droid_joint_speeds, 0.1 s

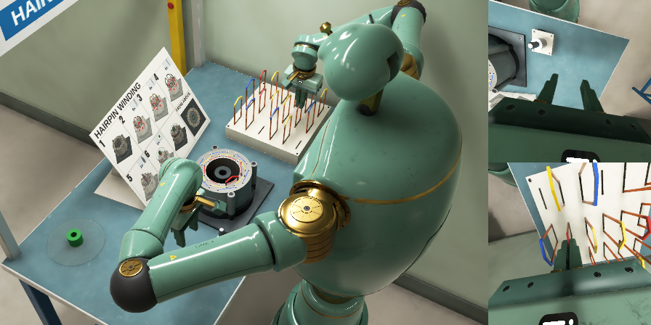R joints 68 83 -93 112 -126 78 -80, 327 -432 138, 0 0 -100, 100 1 0, 3. L joints 86 54 -98 130 110 -99 107, 329 207 221, -1 0 -100, 0 100 0, 44. Torso joints 497. Base. Camera -148 823 1334, 31 -59 -74, -87 -49 2

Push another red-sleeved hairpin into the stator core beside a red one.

[0.02, 0.02, 0.02, 0.05, -0.01, 0.05, 0.01, 1.00, 0.00, 0.00, 0.00, 0.00, 0.00, 0.00, 0.00, 0.60, 0.000, 0.000, 0.000, 0.00]
